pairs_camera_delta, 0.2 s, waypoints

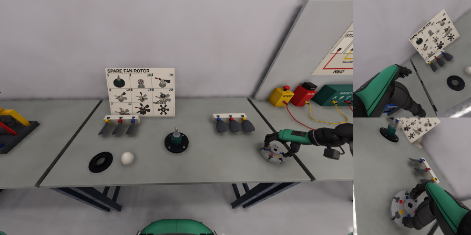R 466 149 551, 0 73 68, -66 -51 55, 60, tips 15 9 124, 24 84 126, 6 84 125, -10 40 66, -22 39 60. L -498 -31 273, 0 73 68, 0 68 -73, 96, tips 15 12 123, 21 -106 124, 4 -106 125, -13 -107 122, -28 -104 102. Base. Head 0 39. Camera 536, 0 -73 -69

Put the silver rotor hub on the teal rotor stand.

R: position x=+0 y=+0 z=+1 grip=+1 thumb thumb_x=+0 thumb_y=+0 thumb_z=+0 index index_x=+0 index_y=+0 index_z=+0 middle middle_x=+0 middle_y=+0 middle_z=+0 ring ring_x=+0 ring_y=+0 ring_z=+0 little little_x=+0 little_y=+0 little_z=-1 | L: position x=+0 y=+1 z=+0 rotation rx=+0.2 ry=-0.1 rz=+0.1 | base forward=+0 left=+0 turn_left=+0.0 | head pan=+0.5 tilt=-0.1
